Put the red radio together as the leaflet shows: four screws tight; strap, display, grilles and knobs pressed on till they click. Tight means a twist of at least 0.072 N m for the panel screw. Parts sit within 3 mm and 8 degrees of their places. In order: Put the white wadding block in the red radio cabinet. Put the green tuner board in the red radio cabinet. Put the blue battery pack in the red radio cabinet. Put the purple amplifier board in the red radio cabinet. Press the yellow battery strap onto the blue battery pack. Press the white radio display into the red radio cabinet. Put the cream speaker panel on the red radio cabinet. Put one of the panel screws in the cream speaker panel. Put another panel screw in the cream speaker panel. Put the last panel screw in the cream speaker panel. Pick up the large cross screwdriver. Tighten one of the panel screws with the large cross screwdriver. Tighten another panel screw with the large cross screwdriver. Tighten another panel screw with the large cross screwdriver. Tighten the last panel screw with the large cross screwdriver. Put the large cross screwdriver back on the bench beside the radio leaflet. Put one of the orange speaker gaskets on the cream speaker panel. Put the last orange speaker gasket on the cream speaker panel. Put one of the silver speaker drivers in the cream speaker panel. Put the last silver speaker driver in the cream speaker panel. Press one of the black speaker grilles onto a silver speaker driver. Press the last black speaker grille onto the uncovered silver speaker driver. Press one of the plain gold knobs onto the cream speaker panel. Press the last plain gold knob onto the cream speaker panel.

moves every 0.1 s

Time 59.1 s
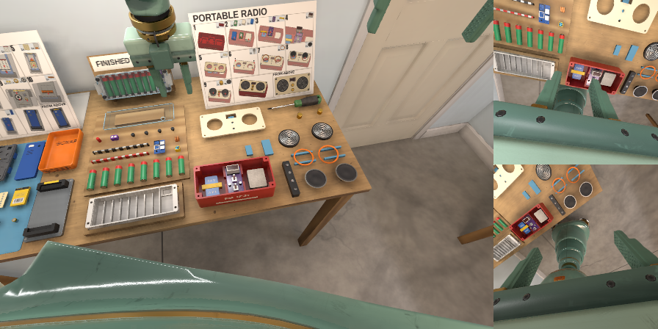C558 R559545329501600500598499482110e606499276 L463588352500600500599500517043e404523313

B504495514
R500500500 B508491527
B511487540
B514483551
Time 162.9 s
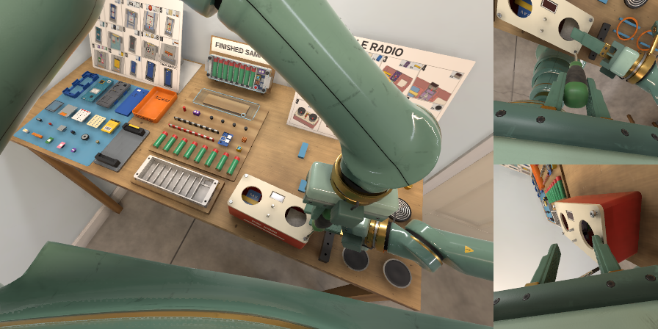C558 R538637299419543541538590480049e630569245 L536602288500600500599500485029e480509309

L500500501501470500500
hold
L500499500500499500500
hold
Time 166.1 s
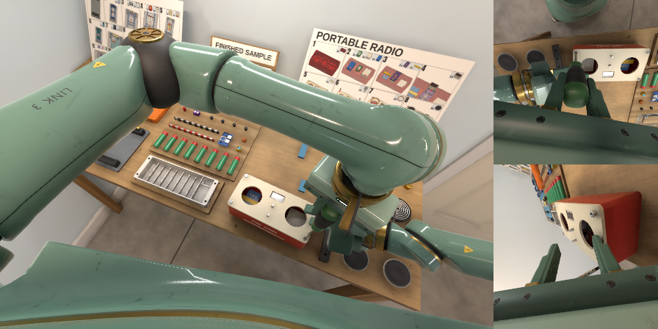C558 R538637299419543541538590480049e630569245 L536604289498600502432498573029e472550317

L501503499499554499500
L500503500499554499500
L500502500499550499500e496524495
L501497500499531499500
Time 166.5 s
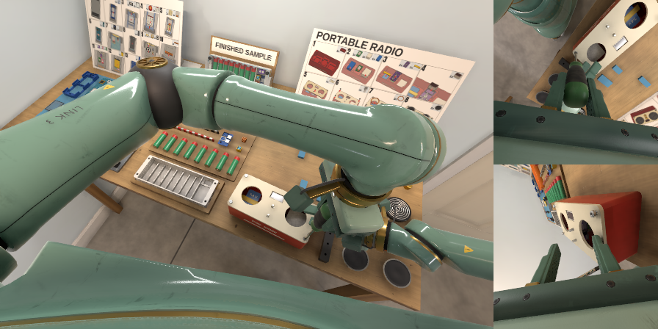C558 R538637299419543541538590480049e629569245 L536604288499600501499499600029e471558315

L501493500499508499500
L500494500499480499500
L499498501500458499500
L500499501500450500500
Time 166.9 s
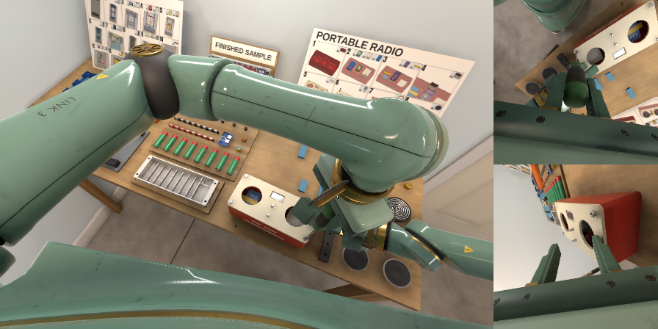C558 R538637299419543541538590480049e629569245 L536602288500600501461499592029e471554317

L500499500500448500500e501482503
L500500500500448500500
L499500500500447500500
L500500500500448500500
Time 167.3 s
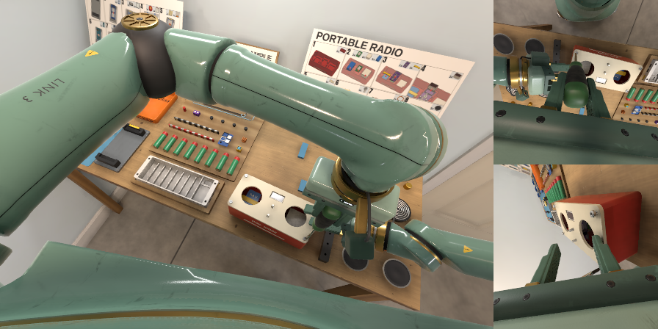C558 R538637299419543541538590480049e629569245 L536602288499600501407499536029e471546318

L500500500500448500500
L500499501500448499500
L499499501500448499500e500484501
L499500500499447500500
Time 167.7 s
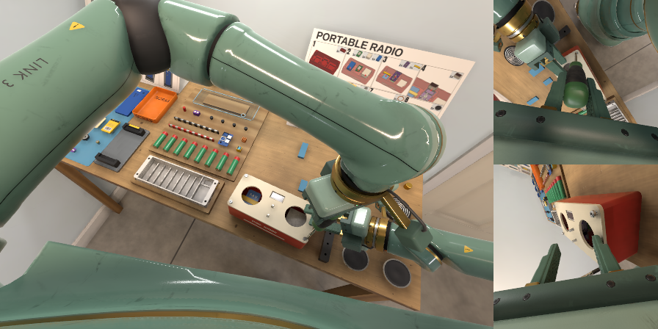C558 R538637299419543541538590480049e629569245 L536602288500600501409500458029e472537318

L500500500499447500500
L500499501500448500500
L499499500500448500500
L499500500500448500500
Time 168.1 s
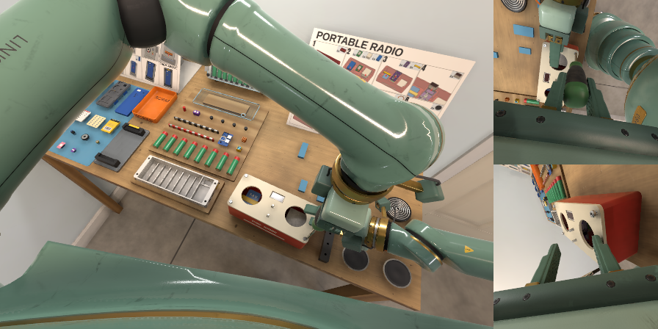C558 R538637299419543541538590480049e629569245 L536602288500600501467501406029e474528317

L500500500500447500500
L500500500500447500500
L499500501500448500500
L499499501500448500500
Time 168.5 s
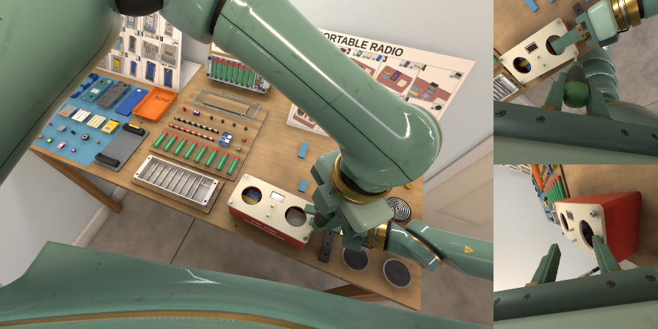C558 R538637299419543541538590480049e629569245 L536602288499600501545501411029e476519314

L500499500500448500500e505482492
L500500501500447500500
L499500501500448500500
L499499501501447499500e506481489
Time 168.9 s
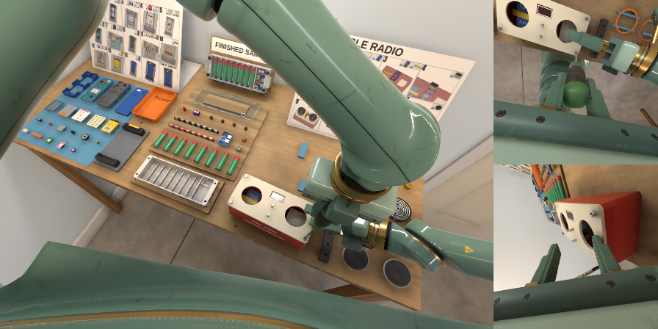C558 R538637299419543541538590480049e630569245 L536602289499600500596501471029e479511310

L500499500501451499500e504491494
L500500500500470500500
hold
hold
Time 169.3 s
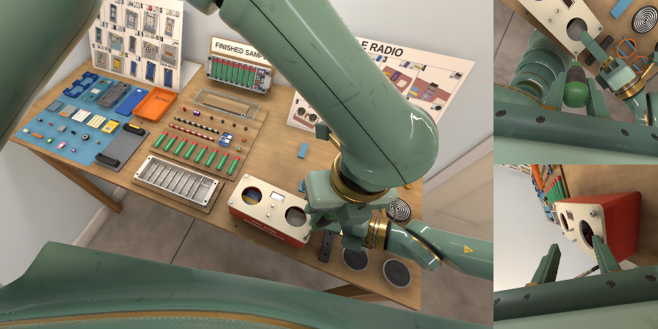C558 R538637299419543541538590480049e629569245 L536602288500600501600500507029e480508308

L500499500500500500500
hold
L500501499
L500503499
L500505499
L500506500500504500500
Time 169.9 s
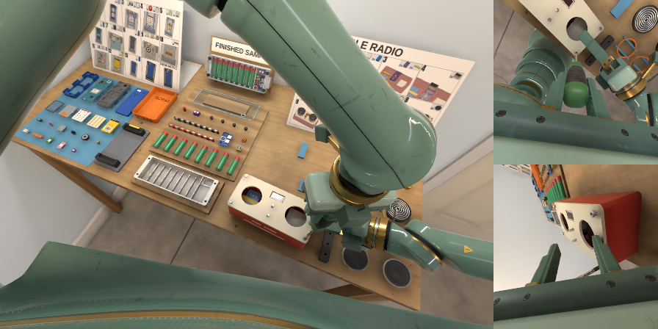C558 R538637299419543541538590480049e629569245 L537603288500600501600500507029e481509308

L499505500500523500500
L499505500499544500500
L499505501499552500500
L499505501499554500500
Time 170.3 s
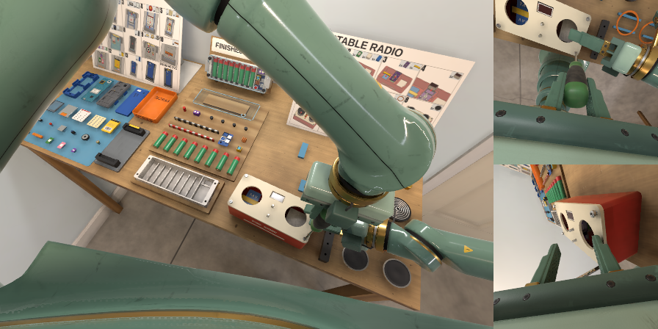C558 R538637299419543541538590480049e630569245 L536604288500600501589501455029e478515312

L499505501499555500500
L500504501499556500500
L500504501499555500500
L500504501500555500500
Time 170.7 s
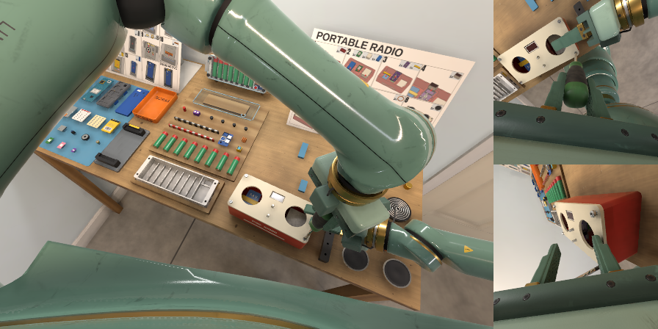C558 R538637299419543541538590480049e630569245 L536604289499600501527501404029e475524316

L500504501500555500500e493527507
L501504501499555500500
L501504502499555500500
L501504501500554499500
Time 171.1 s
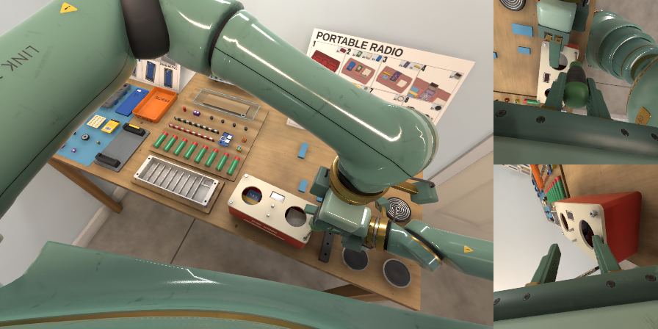C558 R538637299419543541538590480049e629569245 L536604289499600501448500415029e473533318

L501504501500555499500
L502504501500552499500
L502504501500540499500
L502504501500526499500e496517501
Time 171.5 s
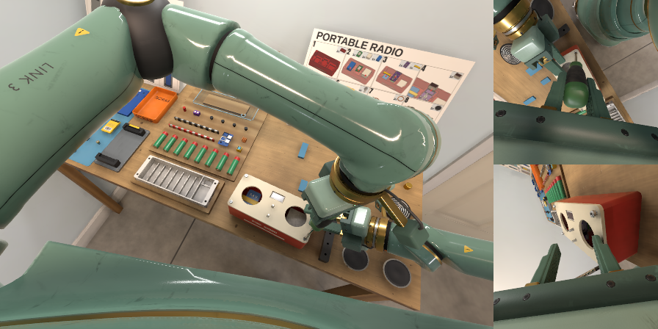C558 R538637299419543541538590480049e630569245 L536604289498600501404499471029e472540318

L501504501500513499500
hold
hold
hold
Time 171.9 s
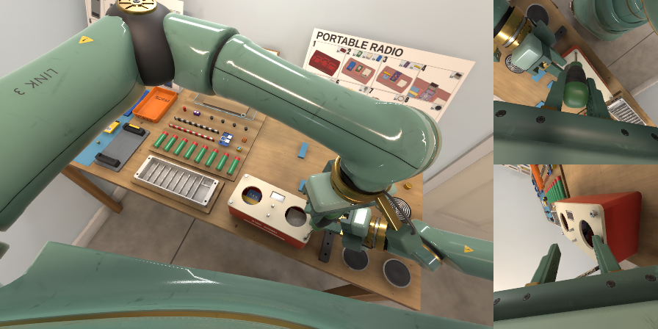C558 R538637299419543541538590480049e630569245 L536604289498600501402498481029e472542318

L501504501500497498500
L501502501500493498500
L501496501500494499500
L501490500500494499500
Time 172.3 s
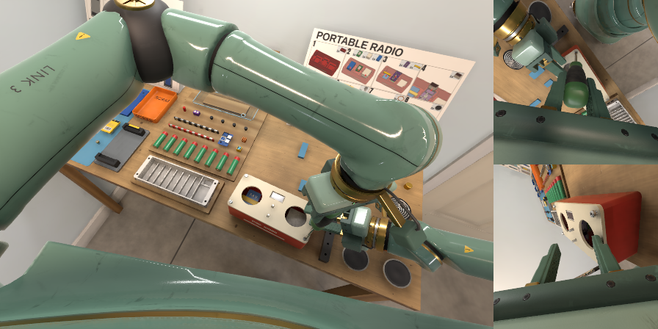C558 R538637299419543541538590480049e629569245 L536602289499600500404499473029e472540318

L501490500501477499500
L499496500500457500500
L499499500500448500500
L499498501500450500500
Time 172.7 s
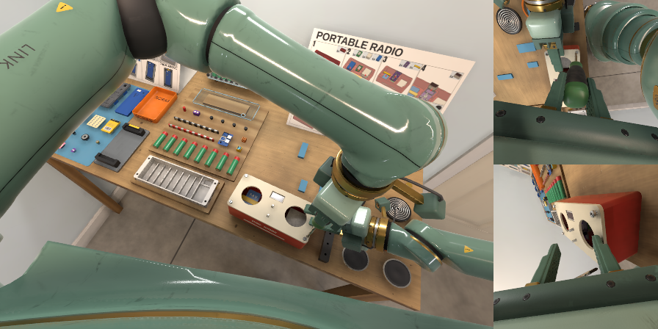C558 R538637299419543541538590480049e629569245 L536601289499600501438500421029e472532318

L493491504500466500500
L484484508500483500500
L471488515500488500500
L461495521500485500500e459493511
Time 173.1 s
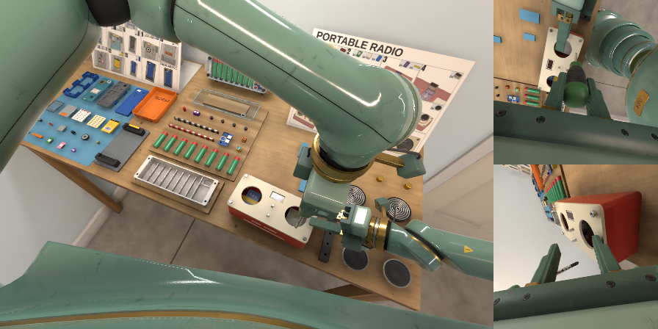C558 R538637299419543541538590480049e629569245 L527596294500600501466501406029e465524320

L456499522499483500500e454498510
L455500522500483501500
L455500523500484501500
L455500523500483501500
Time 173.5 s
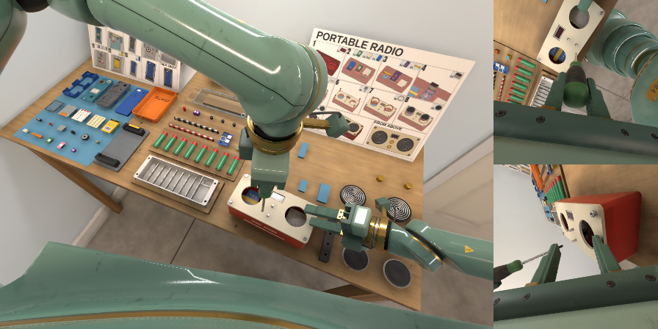C558 R538637299419543541538590480049e630569245 L507596304500600501491501400029e444522323

L455500523500483501500
L458502522500484500500
L469510516500488500500
L483516508500494501500
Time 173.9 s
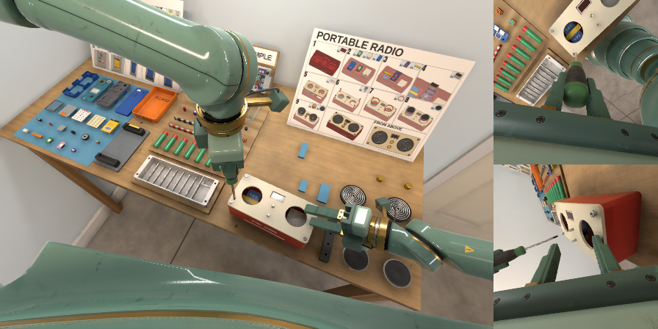C558 R538637299419543541538590480049e630569245 L492599311500600501512501401029e425522321

L493512504
hold
L500500500
hold
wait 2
